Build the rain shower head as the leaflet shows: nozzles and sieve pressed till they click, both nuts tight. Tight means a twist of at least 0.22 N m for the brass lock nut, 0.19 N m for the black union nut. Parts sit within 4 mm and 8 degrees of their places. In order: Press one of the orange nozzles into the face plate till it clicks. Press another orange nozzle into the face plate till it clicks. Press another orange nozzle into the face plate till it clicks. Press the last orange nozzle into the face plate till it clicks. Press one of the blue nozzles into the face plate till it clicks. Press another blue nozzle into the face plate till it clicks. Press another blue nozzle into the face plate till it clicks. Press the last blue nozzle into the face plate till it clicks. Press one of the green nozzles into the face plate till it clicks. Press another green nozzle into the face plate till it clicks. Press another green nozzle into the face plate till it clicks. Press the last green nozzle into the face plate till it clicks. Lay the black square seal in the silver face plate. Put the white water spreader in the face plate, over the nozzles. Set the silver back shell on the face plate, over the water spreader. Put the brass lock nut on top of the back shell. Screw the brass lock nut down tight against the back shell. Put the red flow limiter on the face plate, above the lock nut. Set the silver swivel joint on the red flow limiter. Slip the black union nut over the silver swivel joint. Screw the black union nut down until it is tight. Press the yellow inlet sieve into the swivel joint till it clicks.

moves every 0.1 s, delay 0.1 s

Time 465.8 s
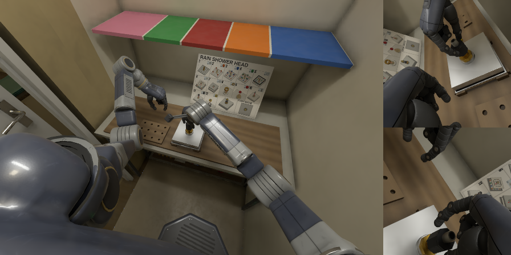C553 R494644366500600503479497598010t496530625i534565626m507545569r490542561l479540556e553611282 L457637386500600499400501509020t515478624i515428625m506457574r490460566l479461560e443611322

Rt510508500i494492498
Rt509506500
Rt509506500i494494498
Rt511506499i494495498
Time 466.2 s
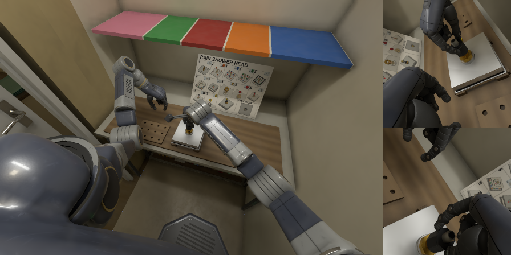C553 R494644366500600503479497598005t499533625i531562626m507545569r490542561l479540556e553611282 L457637386500600500400501509020t515478624i515428625m506457574r490460566l479461560e443611322

Rt512506498i492495497
Rt514506498i492495497
Rt514507497i491493497
Rt513509498i492492498
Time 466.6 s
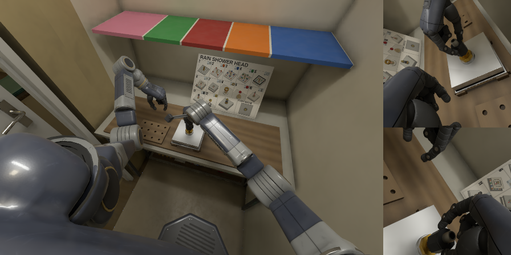C553 R494645366500600503479497598012t504528624i524567626m507545569r490542561l479540556e553611282 L457637386500600499400501509020t515478624i515428625m506457574r490460566l479461560e443611322

Rt511510497
Rt506500500i496500500
Rt504498500i498502500
Rt502496500i499503500
